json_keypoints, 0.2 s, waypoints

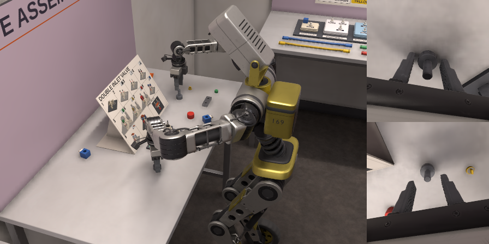R 494 -291 78, 0 0 -100, 1 -100 0, 48. L 385 255 19, 0 1 -100, 51 -86 0, 48. Base. Camera -211 1453 1190, 30 -76 -58, -94 -35 -2
{"right": {"points": [494.0, -290.7, 197.5, 493.9, -256.9, 77.5, 494.5, -324.4, 77.5]}, "left": {"points": [384.7, 254.2, 138.9, 402.3, 225.7, 18.7, 367.6, 283.9, 19.0]}, "base": [0.0, 0.0, 0.000]}

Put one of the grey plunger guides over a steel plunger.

{"right": {"points": [493.6, -290.5, 198.0, 493.7, -256.5, 78.1, 494.1, -324.1, 78.0]}, "left": {"points": [385.0, 255.2, 134.9, 402.0, 225.6, 14.9, 367.9, 284.1, 14.8]}, "base": [0.0, 0.0, -0.001]}
